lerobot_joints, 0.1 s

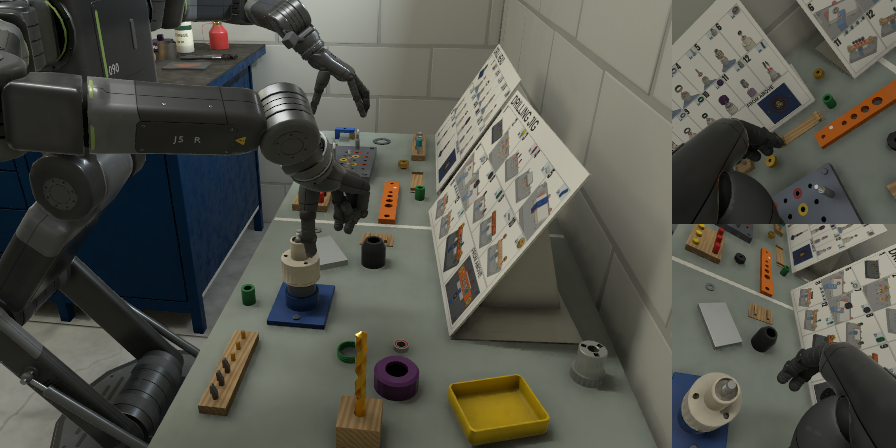R joints 87 63 -96 92 114 -52 -46, 483 -278 948, 0 0 -100, 44 90 0, 68, tips 15 5 124, 24 88 126, 7 88 125, -10 40 66, -22 39 60. L joints 73 70 -78 127 50 -70 62, 428 271 972, 0 0 -100, -100 0 0, 96, tips 15 12 123, 21 -106 124, 4 -106 125, -13 -107 122, -28 -104 102. Torso joints 326. Base. Camera 589 -980 1334, -12 88 -46, 99 13 -1
{"right_j1.pos": 87.5, "right_j2.pos": 63.0, "right_j3.pos": -96.3, "right_j4.pos": 91.8, "right_j5.pos": 114.2, "right_j6.pos": -51.9, "right_j7.pos": -45.8, "right_grip.pos": 70, "right_thumb_x.pos": 14.6, "right_thumb_y.pos": 5.4, "right_thumb_z.pos": 124.3, "right_index_x.pos": 23.7, "right_index_y.pos": 87.7, "right_index_z.pos": 125.6, "right_middle_x.pos": 6.6, "right_middle_y.pos": 88.3, "right_middle_z.pos": 125.5, "right_ring_x.pos": -10.0, "right_ring_y.pos": 40.2, "right_ring_z.pos": 66.1, "right_little_x.pos": -21.6, "right_little_y.pos": 38.7, "right_little_z.pos": 59.7, "left_j1.pos": 73.2, "left_j2.pos": 70.5, "left_j3.pos": -77.8, "left_j4.pos": 127.1, "left_j5.pos": 50.4, "left_j6.pos": -70.1, "left_j7.pos": 61.8, "left_grip.pos": 100, "left_thumb_x.pos": 15.1, "left_thumb_y.pos": 12.0, "left_thumb_z.pos": 123.1, "left_index_x.pos": 21.1, "left_index_y.pos": -105.7, "left_index_z.pos": 124.2, "left_middle_x.pos": 4.0, "left_middle_y.pos": -106.2, "left_middle_z.pos": 125.3, "left_ring_x.pos": -12.5, "left_ring_y.pos": -106.9, "left_ring_z.pos": 121.5, "left_little_x.pos": -28.1, "left_little_y.pos": -104.4, "left_little_z.pos": 102.2, "t1.pos": 325.9, "forward.pos": 0.0, "left.pos": 0.0, "turn_left.pos": 0.0}

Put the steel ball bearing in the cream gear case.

{"right_j1.pos": 83.5, "right_j2.pos": 56.1, "right_j3.pos": -95.8, "right_j4.pos": 75.5, "right_j5.pos": 117.0, "right_j6.pos": -49.5, "right_j7.pos": -49.3, "right_grip.pos": 70, "right_thumb_x.pos": 14.6, "right_thumb_y.pos": 5.5, "right_thumb_z.pos": 124.3, "right_index_x.pos": 23.7, "right_index_y.pos": 87.9, "right_index_z.pos": 125.6, "right_middle_x.pos": 6.6, "right_middle_y.pos": 88.1, "right_middle_z.pos": 125.5, "right_ring_x.pos": -10.1, "right_ring_y.pos": 40.1, "right_ring_z.pos": 66.1, "right_little_x.pos": -21.4, "right_little_y.pos": 38.7, "right_little_z.pos": 59.7, "left_j1.pos": 73.2, "left_j2.pos": 70.5, "left_j3.pos": -77.7, "left_j4.pos": 127.1, "left_j5.pos": 50.5, "left_j6.pos": -70.2, "left_j7.pos": 61.8, "left_grip.pos": 100, "left_thumb_x.pos": 15.0, "left_thumb_y.pos": 12.0, "left_thumb_z.pos": 123.1, "left_index_x.pos": 21.1, "left_index_y.pos": -105.6, "left_index_z.pos": 124.2, "left_middle_x.pos": 4.0, "left_middle_y.pos": -106.2, "left_middle_z.pos": 125.3, "left_ring_x.pos": -12.6, "left_ring_y.pos": -106.9, "left_ring_z.pos": 121.5, "left_little_x.pos": -28.1, "left_little_y.pos": -104.3, "left_little_z.pos": 102.2, "t1.pos": 325.5, "forward.pos": 0.0, "left.pos": 0.0, "turn_left.pos": 0.0}
